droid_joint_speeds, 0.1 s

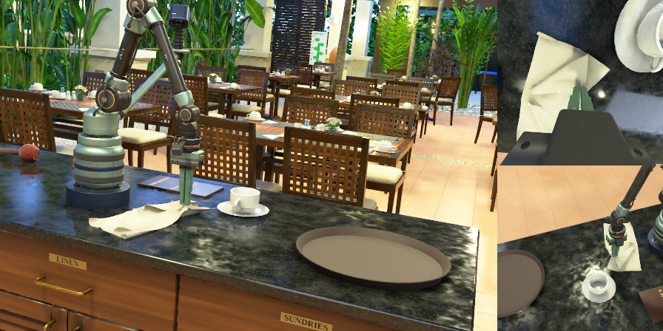R joints -3 12 143 24 -90, 268 14 47, 1 0 -100, 100 5 1, 3. Camera 968 -1354 492, -35 91 -21, 92 37 8

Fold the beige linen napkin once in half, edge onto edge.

[0.05, 0.17, -0.12, 0.00, -0.21, 0.93]
